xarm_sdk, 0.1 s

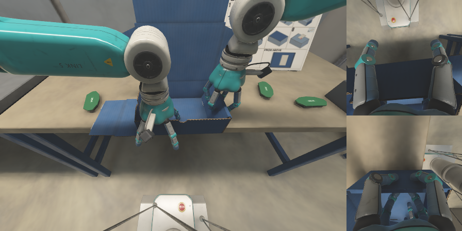R 411 -136 854, 0 0 -100, -72 69 0, 31, tips 0 -25 121, 26 0 121, 0 19 120, -19 0 119. L 345 39 814, -1 0 -100, -63 77 0, 126, tips 0 73 123, 73 0 123, 0 -71 124, -70 0 124. Base. Head 0 50. Camera 151 -1 1108, 64 0 -77, 0 -100 0
right.set_servo_cartesian([410.5, -136.4, 853.9, -180.0, 0.0, -133.9])
right.set_gripper_position(206)
right.move_thumb(0.0, -25.3, 121.4)
right.move_index(25.5, 0.0, 121.5)
right.move_middle(0.0, 18.6, 119.8)
right.move_ring(-19.1, 0.0, 119.5)
left.set_servo_cartesian([344.7, 38.9, 813.9, 179.7, -0.3, -140.7])
left.set_gripper_position(850)
left.move_thumb(0.0, 73.4, 123.1)
left.move_index(72.9, 0.0, 122.9)
left.move_middle(0.0, -70.7, 124.4)
left.move_ring(-70.4, 0.0, 124.2)
base.move(0.0, 0.0, 0.0)
head.move(0.0, 50.1)

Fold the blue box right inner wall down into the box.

right.set_servo_cartesian([414.7, -130.1, 841.4, -180.0, -0.3, -134.0])
right.set_gripper_position(403)
right.move_thumb(0.0, -37.1, 123.5)
right.move_index(37.0, 0.0, 123.1)
right.move_middle(0.0, 37.5, 123.3)
right.move_ring(-39.1, 0.0, 123.1)
left.set_servo_cartesian([343.0, 39.9, 804.2, 178.5, -1.9, -140.9])
left.set_gripper_position(849)
left.move_thumb(0.0, 73.4, 123.2)
left.move_index(72.4, 0.0, 122.4)
left.move_middle(0.0, -69.6, 124.4)
left.move_ring(-64.4, 0.0, 125.8)
